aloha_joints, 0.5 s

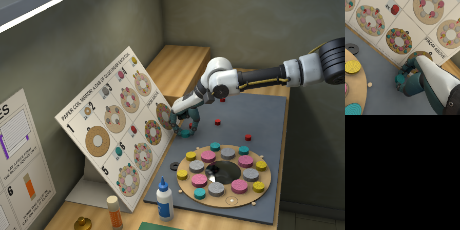R joints 5 42 72 37 -45 9, 439 -567 27, 0 0 -100, 95 -32 0, 21, tips 15 29 124, 23 65 125, 6 64 125, -10 40 60, -21 40 54. Torso joints 435. Base. Camera 553 383 684, -7 -85 -53, -99 12 -7
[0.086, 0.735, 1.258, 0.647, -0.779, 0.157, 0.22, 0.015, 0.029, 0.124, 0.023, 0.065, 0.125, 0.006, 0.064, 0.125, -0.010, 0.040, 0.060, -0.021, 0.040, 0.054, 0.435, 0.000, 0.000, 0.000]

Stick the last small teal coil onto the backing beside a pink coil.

[0.055, 0.766, 1.327, 0.647, -0.810, 0.209, 0.07, 0.015, 0.041, 0.122, 0.022, 0.059, 0.124, 0.006, 0.058, 0.123, -0.011, 0.042, 0.056, -0.021, 0.042, 0.051, 0.435, 0.000, 0.000, 0.000]
